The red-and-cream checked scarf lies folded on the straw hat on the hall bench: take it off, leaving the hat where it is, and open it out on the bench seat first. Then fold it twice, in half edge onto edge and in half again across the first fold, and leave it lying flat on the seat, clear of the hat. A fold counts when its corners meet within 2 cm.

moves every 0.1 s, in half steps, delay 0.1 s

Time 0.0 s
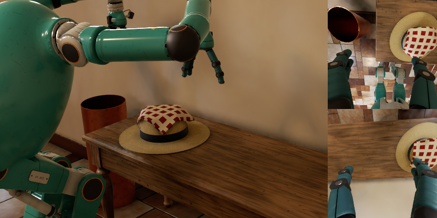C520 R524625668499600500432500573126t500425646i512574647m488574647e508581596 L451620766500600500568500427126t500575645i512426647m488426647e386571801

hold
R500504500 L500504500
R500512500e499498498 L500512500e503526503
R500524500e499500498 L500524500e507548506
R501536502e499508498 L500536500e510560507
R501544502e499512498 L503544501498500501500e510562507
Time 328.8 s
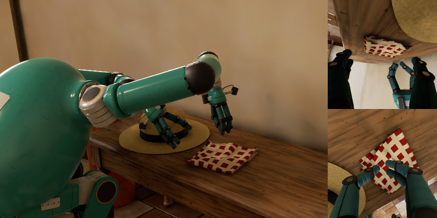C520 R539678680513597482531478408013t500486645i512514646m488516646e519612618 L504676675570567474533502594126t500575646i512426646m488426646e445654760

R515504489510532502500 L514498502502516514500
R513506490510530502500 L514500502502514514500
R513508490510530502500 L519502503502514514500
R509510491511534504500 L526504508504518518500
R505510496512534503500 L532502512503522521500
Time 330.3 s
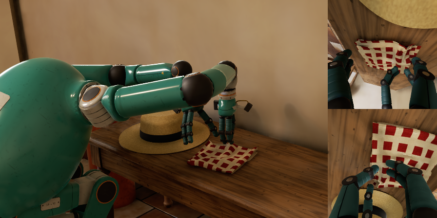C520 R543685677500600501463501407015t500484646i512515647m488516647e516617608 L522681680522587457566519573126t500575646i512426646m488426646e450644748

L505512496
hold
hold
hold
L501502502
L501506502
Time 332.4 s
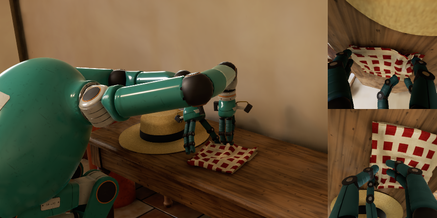C520 R543686677500600500463501407015t500484646i512515647m488516647e516617608 L523690679523587457566519573126t500575645i512426646m488426646e449648746

L500500500
hold
hold
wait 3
R500502500 Lt500499500
R500506500
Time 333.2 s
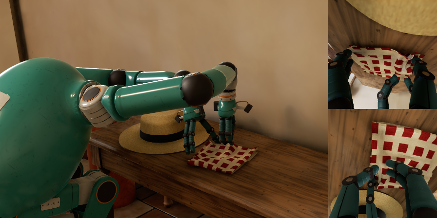C520 R543686677500600500463501407015t500484646i512515647m488516647e516617608 L523689679523587457566519573126t500575645i512426646m488426646e449648746

R500510500
R500512500
R500512500
R500512500
R500512500
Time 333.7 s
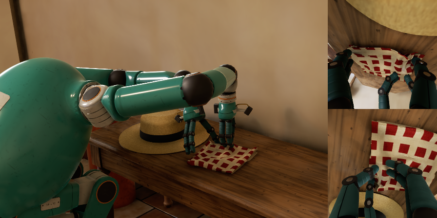C520 R543688677500600500463501407015t500484646i512515647m488516647e516617609 L523689679523587457566519573126t500575645i512426646m488426646e449648746

R500512500
R500510500
R500508500
R500506500
R500504500
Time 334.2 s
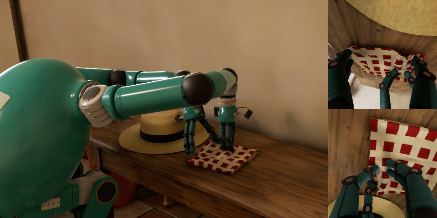C520 R543691677500600500463500407015t500484646i512515647m488516647e516617609 L523689679523587457566519573126t500575645i512426646m488426646e449648746

R500504500
R500504500
R500506500
hold
R501504502
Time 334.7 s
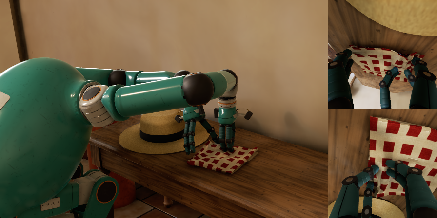C520 R543692677500600500463501407015t500484646i512515647m488516647e517617609 L523689679523587457566519573126t500575645i512426646m488426646e449648746

R500504500
R500506500 Lt500500501
R500500500m500499500 L500500500
Lt500499501
hold
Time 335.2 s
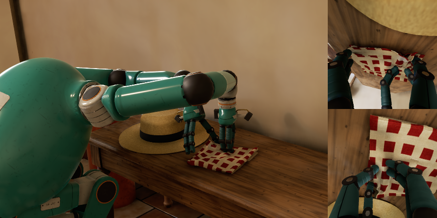C520 R543693677500600500463500407015t500484646i512515647m488516647e517617609 L522689679523587457566519573126t500575646i512426646m488426646e449648746

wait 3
L500502500
R502502499 L500504500t500500499
R504502498i500501500
R507500497
R509500496
R510502498
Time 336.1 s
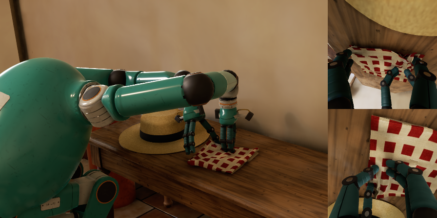C520 R544692677500600500463501407015t500484646i512516646m488515647e517617609 L523690679523587457566519573126t500575645i512426646m488426646e449648747

R508502499m500501500
R508500499
R507500497
R507502497i500499500
R510502498 Lt500500501
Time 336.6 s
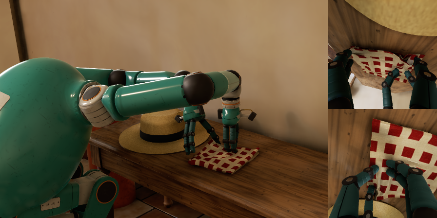C520 R546693676500600500463501407015t500484646i512516646m488516646e517617610 L523690679523587457566519573126t500575645i512426646m488426646e449648747

R510500498
hold
Lt500499500
R500502500
hold
hold
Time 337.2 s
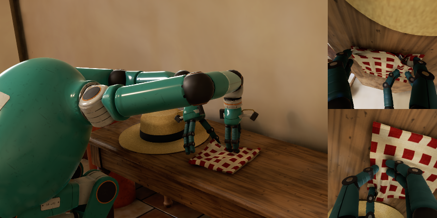C520 R548693676500600501463501407015t500484646i512515646m488516646e517617610 L523690679523587457566518573126t500575646i512426646m488426646e449648747

hold
hold
R500488500
R500476500
R500472500
R500472500t500496500i500504500m500504500
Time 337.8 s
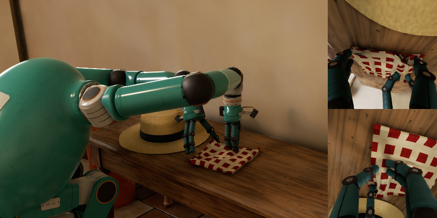C520 R548689676500600501463501407015t500484646i512515646m488516646e517617609 L523690679523587457566519573126t500575645i512426646m488426646e449648747

R497468503t500487500i500513500m500512500 L503498501
R492468506t500483500i500517500m500517500 L504492505
R487476510i500514500 L504488514
R484484514m500508500 L505486522
R480488513 L506486524
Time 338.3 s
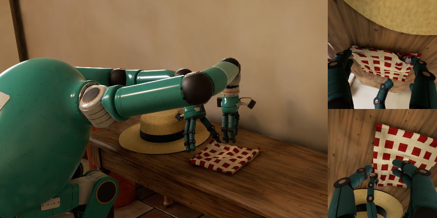C520 R546682677500600501463501407047t500468646i512531647m488531647e516616609 L523688681523587457566519573126t500575645i512426646m488426646e449647747

R482490513 L504488520
R488494508 L503492512
hold
R500500500
L500500500
L498498501
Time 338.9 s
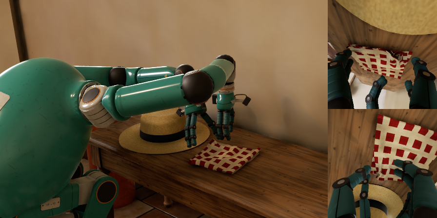C520 R543680679500600500463501407050t500466646i512533647m488533647e516615610 L524686685523587457566519573126t500575645i512426646m488426646e449646749

R500496500497492499500 L494488501
R500492500495486498500 L490478502
R501490502495484498500 L487474501
R499492503495482498500t500496500i500504500m500504500 L483474497499498498500
R497494503493474499500t500495500i500505500m500505500 L478480490499492492500
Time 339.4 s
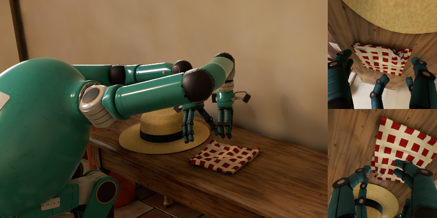C520 R543678680502600497474498403051t500466646i512533647m488533647e517614611 L521681685523587457565519573126t500575645i512426646m488426646e449644752

R495496502488468499500 L474486485500484485500
R495498502488466497500i500503500 L470490481498480481500
R495498504489466496500 L466490478496480482500
R495498504489464496500 L466492478496480482500
R493498505488464497500 L468492477498480481500
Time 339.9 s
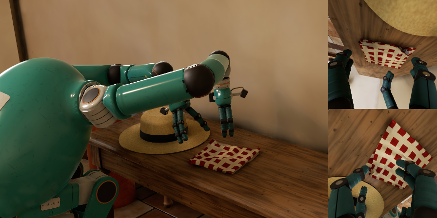C520 R542678680506599489502489401059t500461646i512538647m488537647e518612615 L514677680542582461555511582126t500575645i512426646m488426646e447646759

R492498506488466497500 L468492477498480481500
R492498506489466496500 L470494481498480481500
R488498508489466496500 L472500486496480482500
R483498510489466496500 L476506491496480480500
R478500510488466497500 L479510496497480479500
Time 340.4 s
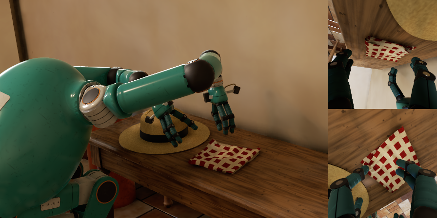C520 R539677682514597482533478408059t500461646i512538647m488537647e518610619 L507676676562572469540504592126t500575645i512426646m488426646e445649761

R478500510488464497500e504498518 L479512498498480481500
R478500510490464498500 L479514498498480481500
R476502511490466498500 L481512497498480481500
R479502512489466496500 L482510499498480481500
R483506510488468497500 L484510498498482481500
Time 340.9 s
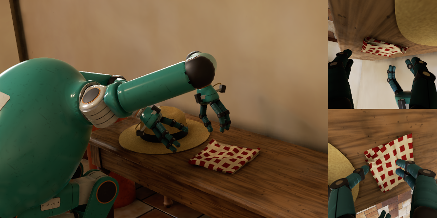C520 R533677685525594478562467429059t500461646i512538647m488537647e519608624 L502679676580557483521500598126t500575645i512426646m488426646e444658757

R487514506491476500500 L488506499499488487500
R493522503496484500500 L496504500
R496528502497488499500 L497502499500500500500
R498530501497488497500
R498530501497488499500
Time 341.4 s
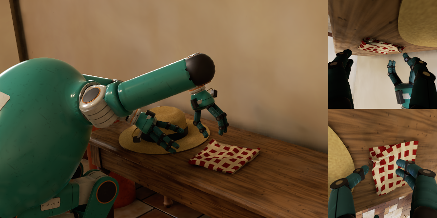C520 R531682686529593477572463441059t500461646i512538647m488537647e519608627 L500680675584552487516500599126t500575645i512426646m488426646e444661756

R500528500497490499500
R500518500497494499500
hold
hold
R507500495
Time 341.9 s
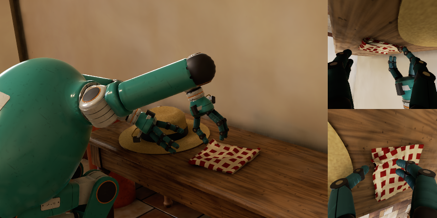C520 R531687686532592477575461446059t500461646i512538647m488537647e520608629 L500680676584553487516500599126t500575645i512426646m488426646e444661756

R513500490
R515498489
R515498489
R517498488
R517500490
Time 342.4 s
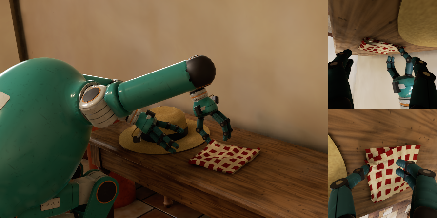C520 R534687683532592478575461446059t500461646i512538647m488537647e520609626 L500680676584553487516500599126t500575645i512426646m488426646e444661756

R514500498
R511502506
R510502509
R510502509
R509502511
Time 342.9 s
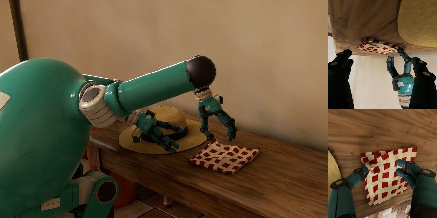C520 R538687684532592477575461446059t500461646i512538647m488537647e520609626 L500680676584553487516500599126t500575645i512426646m488426646e444661756

R508502512
R508502512
R507502510e503506507
R505502507
hold
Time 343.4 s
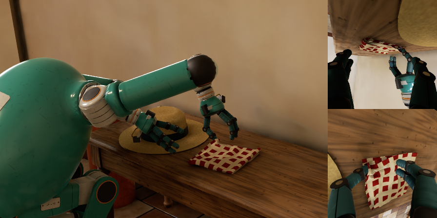C520 R540688686532592477575461446059t500461646i512538647m488537647e520609629 L500680676584553487516500599126t500575645i512426646m488426646e444661756

hold
hold
R502500504
R502498510
R503500512
R503500512
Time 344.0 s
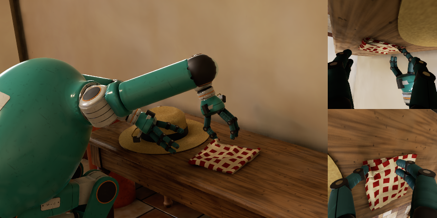C520 R540687688532592477575461446059t500461646i512538647m488537647e520609630 L500680676584553487516500599126t500575645i512426646m488426646e444661756

R499500513
R496500515
R493498514
R495498513
R496498515
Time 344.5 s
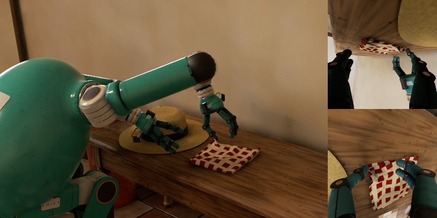C520 R540687691532592477575461446059t500461646i512538647m488537647e521609634 L500680676584553487516500599126t500575645i512426646m488426646e444661756

R493498514
R487486506
R483474497
R487480495
hold
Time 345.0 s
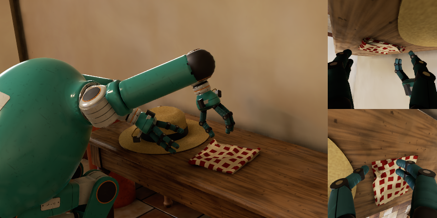C520 R537684693532592478575461446059t500461646i512538647m488537647e520607636 L500680675584553487516500599126t500575645i512426646m488426646e444661756

hold
hold
R503486483
R509476465
R511484465
R508498473
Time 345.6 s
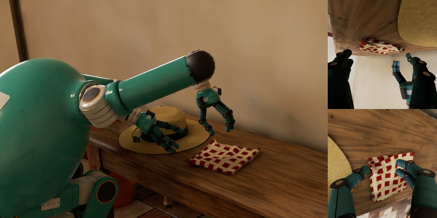C520 R537681689532592478575461446059t500461646i512538647m488538647e520607630 L500680675584553487516500599126t500575645i512426646m488426646e444661756

R507504475
R507504475
R504508485
R501512497
R499514503
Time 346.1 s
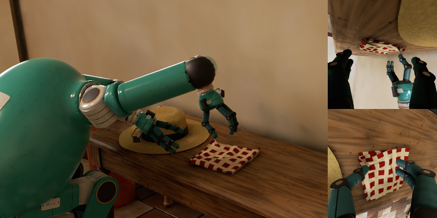C520 R539681683532592478575461446059t500461646i512538647m488538647e519609624 L500680676584553487516500599126t500575645i512426646m488426646e444661756

R500514504
R500514504
R499514503
R498514501
R499512503
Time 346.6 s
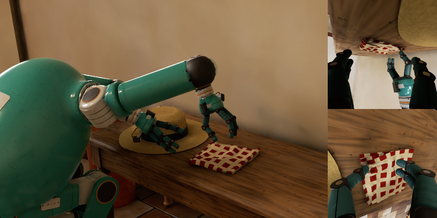C520 R539685684532592477575461446059t500461646i512538647m488538647e520609626 L500680676584553487516500599126t500575645i512426646m488426646e444661756

R499510503
R501508502
R500506500
R500504500
R500506500
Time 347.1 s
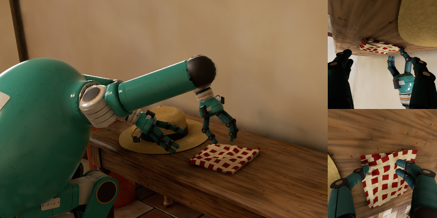C520 R539688684532592477575461446059t500461646i512538647m488538647e520610627 L500680676584553487516500599126t500575645i512426646m488426646e444661756

R501506502
hold
hold
Rt500499500
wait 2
R498496501
R498494501
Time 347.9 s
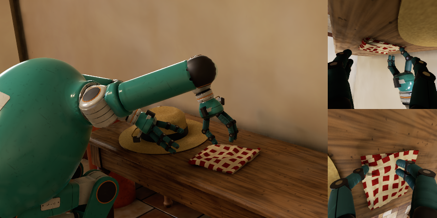C520 R539689684532592477575461446060t500461646i512538647m488538647e520610627 L500680676584553487516500599126t500575645i512426646m488426646e444661756

R498492501
R500490500
R496484502
R495480502
R493480505
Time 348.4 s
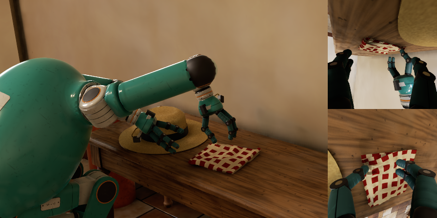C520 R538686685532592478575461446060t500461646i512538647m488538647e520609627 L500680676584553487516500599126t500575645i512426646m488426646e444661756

R492480508
R487480519
R483482530e502494530
R486490524
R494498507
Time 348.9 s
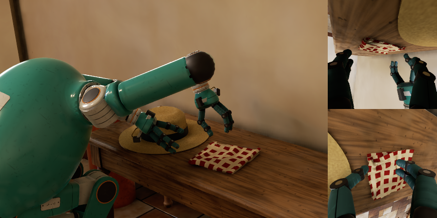C520 R535681689532592478575461446060t500461646i512538647m488538647e520607630 L500680676584553487516500599126t500575645i512426646m488426646e444661756

hold
hold
R515474485505500507500t500496500i500504500m500505500 L496474500e506480499
R529450467511500515500t500488500i500513500m500513500 L493448499e512466497
R536444458513500518500t500480500i500520500m500521500 L490436498e513464494
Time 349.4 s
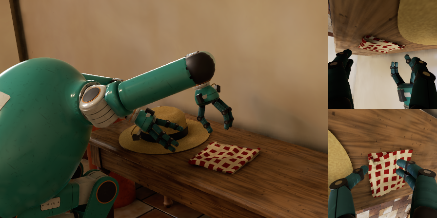C520 R537675687527594481577467445068t500457646i512542647m488542647e519608624 L499675675584552487516500599126t500575645i512426646m488426646e445657755

R540452456510500517500t500474500i500521500m500521500 L489440500e511468495
R549464452512500517500t500476500i500525500m500525500 L487446501
R558474444513500518500t500483499 L486450502
R565482439513500520500t500493499 L486454504
R565486439513500520500t500497499 L485456505
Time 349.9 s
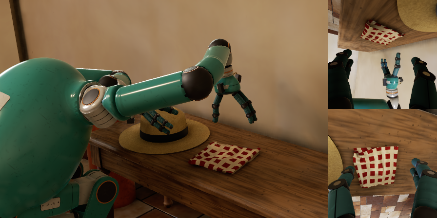C520 R551666673510599493581488442126t500426646i512573647m488574647e516614609 L496660676584552487516500599126t500575645i512426646m488426646e447650754

R566490438513500518500t500499500 L485456505e505472498
R566490438513500518500 L485456505e505470498
R567490435513500518500 L485458506e504474500
R566490438513500518500 L486458504
R562490442512500517500 L486458504
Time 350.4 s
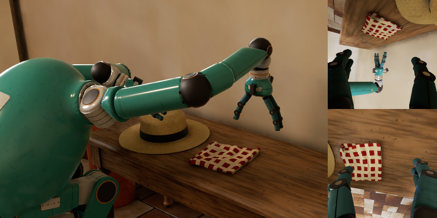C520 R566663658493600505581509442126t500425646i512574647m488574647e515616606 L492649677584552487516500599126t500575645i512426646m488426646e448644754

R557490446511500515500 L486462504
R542494462509500509500 L491474504
R521496482
R505498496500500500500
hold
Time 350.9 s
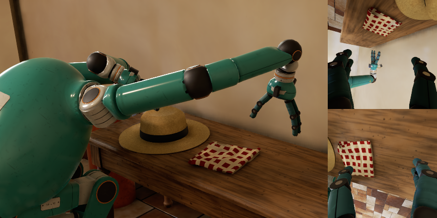C520 R577661648483598513579521443126t500425646i512574647m488574647e518613614 L490643678584552487516500599126t500575645i512426646m488426646e449640753

hold
hold
hold
hold
hold
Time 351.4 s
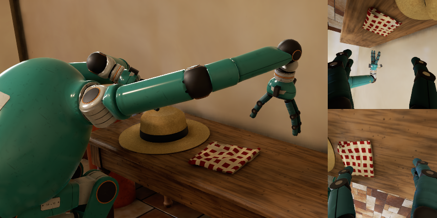C520 R577661648483598512579521443126t500425646i512574647m488574647e518613614 L490643678584552487516500599126t500575645i512426646m488426646e449640753

hold
hold
hold
hold
hold
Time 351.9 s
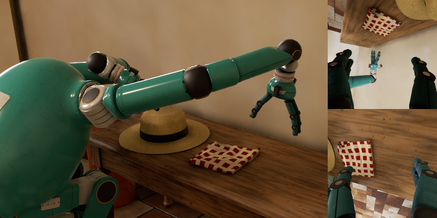C520 R577661648483598512579521443126t500425646i512574647m488574647e518613614 L490643678584552487516500599126t500575645i512426646m488426646e449640753

done
